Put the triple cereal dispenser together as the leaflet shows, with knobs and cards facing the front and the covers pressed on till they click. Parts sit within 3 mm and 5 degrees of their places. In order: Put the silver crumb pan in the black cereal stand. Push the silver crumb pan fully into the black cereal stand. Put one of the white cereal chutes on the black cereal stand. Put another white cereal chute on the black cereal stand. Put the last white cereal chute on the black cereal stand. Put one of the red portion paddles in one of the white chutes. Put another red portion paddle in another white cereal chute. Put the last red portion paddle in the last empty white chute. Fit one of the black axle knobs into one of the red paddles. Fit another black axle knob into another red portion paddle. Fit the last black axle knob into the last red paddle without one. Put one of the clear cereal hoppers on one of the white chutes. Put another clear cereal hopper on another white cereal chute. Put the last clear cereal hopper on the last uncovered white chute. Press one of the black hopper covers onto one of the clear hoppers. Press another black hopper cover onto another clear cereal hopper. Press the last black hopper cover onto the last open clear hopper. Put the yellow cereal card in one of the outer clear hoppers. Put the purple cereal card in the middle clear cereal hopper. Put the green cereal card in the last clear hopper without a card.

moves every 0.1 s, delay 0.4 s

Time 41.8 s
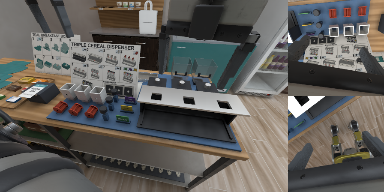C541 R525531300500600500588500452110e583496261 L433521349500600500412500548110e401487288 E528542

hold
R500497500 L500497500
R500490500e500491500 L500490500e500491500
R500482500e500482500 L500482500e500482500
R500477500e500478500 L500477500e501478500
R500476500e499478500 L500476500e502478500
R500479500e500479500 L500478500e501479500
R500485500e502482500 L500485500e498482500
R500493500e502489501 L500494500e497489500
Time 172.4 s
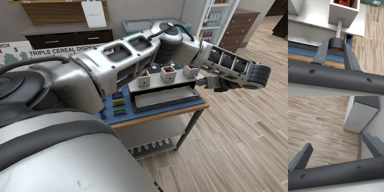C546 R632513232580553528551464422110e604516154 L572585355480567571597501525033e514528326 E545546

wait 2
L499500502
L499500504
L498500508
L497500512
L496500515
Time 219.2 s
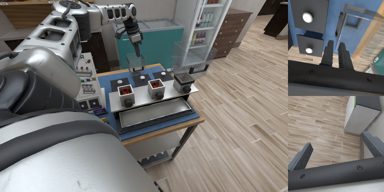C546 R632513232580553528551464422110e604516154 L495577410518598504472501596013e452520344 E545546

hold
L500501500
L500503500
L500507501
L500510501
L500512500
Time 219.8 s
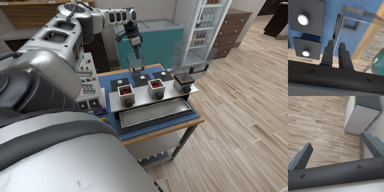C546 R632513232580553528551464422110e604516154 L494581412517598505472500596013e453521345 E545546

L500513500
L499513500
L499512500
L500509500
L500505500
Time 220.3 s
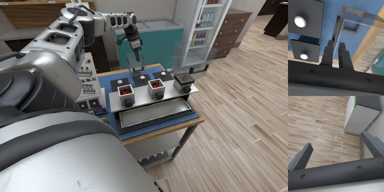C546 R632513232580553528551464422110e604516154 L494586412517598505472500596013e453523345 E545546

hold
hold
L500500500500499501487
hold
L500500500500500500500
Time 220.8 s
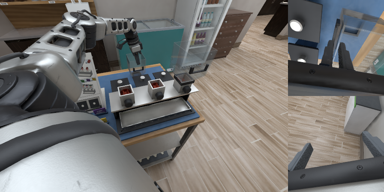C546 R632513232580553528551464422110e604516154 L494591412517598505472500596013e453525345 E545546

hold
hold
hold
L500497500
L501492500
L503484498501500500500
